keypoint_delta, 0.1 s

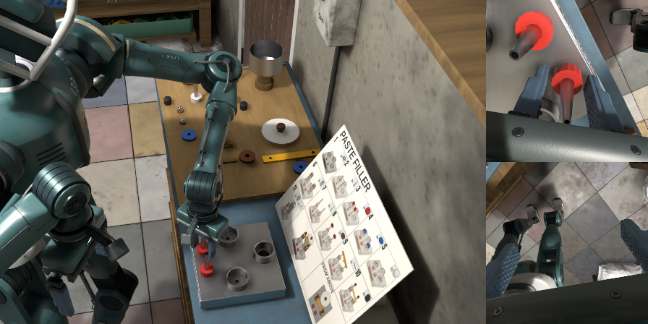R -227 838 567, 0 100 0, -30 0 -95, 110. L -56 1161 876, 0 100 1, -84 -1 54, 39. Base. Camera 1227, 2 71 71, 100 -3 0

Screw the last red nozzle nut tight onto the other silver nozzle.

R500500500 L500500500491501474509501527
